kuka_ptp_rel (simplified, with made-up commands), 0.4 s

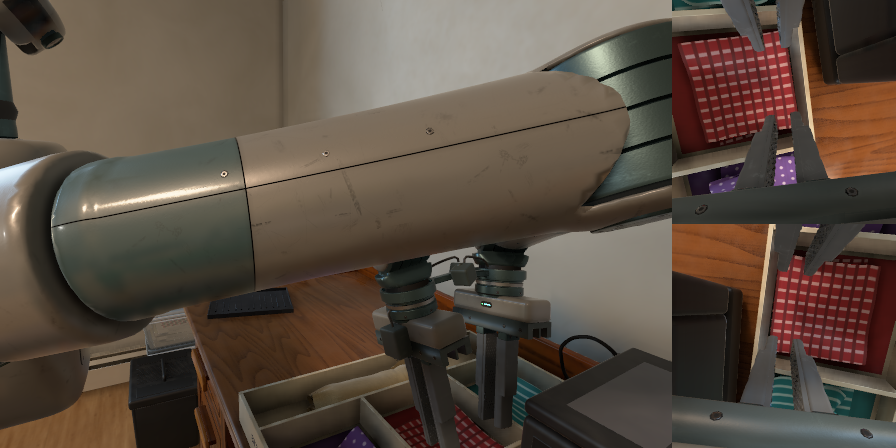R joints 109 36 -122 95 -75 82 55, 606 -292 69, -16 -18 -97, 6 98 -19, 17. L joints 88 -12 -91 86 78 -77 97, 508 -286 68, 14 -24 -96, -6 -97 24, 17. Torso joints 580. Base. Camera 158 -584 423, 52 84 -18, 85 -52 2

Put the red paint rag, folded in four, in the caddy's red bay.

R: PTP_REL {A1 2.85, A2 -0.40, A3 1.93, A4 -0.27, A5 2.74, A6 3.06, A7 -0.20}
L: PTP_REL {A1 3.73, A2 1.15, A3 2.24, A4 1.32, A5 3.60, A6 -2.22, A7 -0.16}
SET_torso({t1 -0.8})
